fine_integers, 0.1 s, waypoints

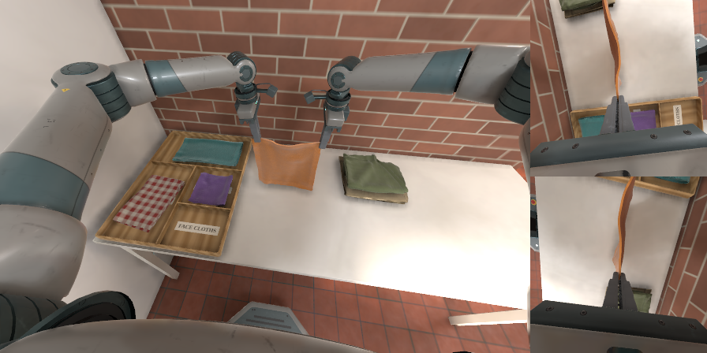R 708 -126 1104, 9 0 -100, 100 0 9, 3. L 709 121 1106, 8 -14 -99, -100 1 -8, 3. Base. Head 8 50. Camera 134 11 1577, 63 9 -77, 14 -99 0
70808,-12589,110400,21756,21739,889,328,70871,12051,110552,21731,-21990,2421,272,0,0,0,1380,8722

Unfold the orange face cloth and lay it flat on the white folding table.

67166,-12694,108112,21643,21622,1195,586,67422,11979,108160,21903,-22013,2762,0,50,-2,1,1288,8711
